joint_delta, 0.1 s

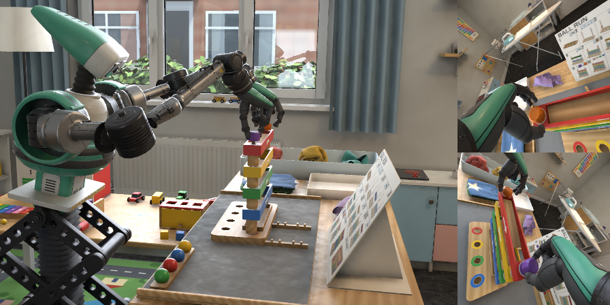R joints 102 30 -63 86 82 -82 10, 579 -49 320, 0 0 -100, 71 70 0, 13, tips 15 26 124, 15 64 125, 7 45 63, -10 43 56, -22 42 51. L joints 123 53 -92 97 74 -85 59, 589 228 313, 0 0 -100, -97 -26 0, 49, tips 15 -15 124, 24 -79 125, 6 -79 126, -10 -41 66, -21 -39 59. Torso joints 189. Base. Camera 731 -1541 549, -14 97 -19, 99 15 1

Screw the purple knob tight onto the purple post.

R499500500501500500500487t500508499i501492498m500500500r500500500l500500500 L498501499502498502502501t500501500i500500500m500500500r500500499l500500500 B500500500
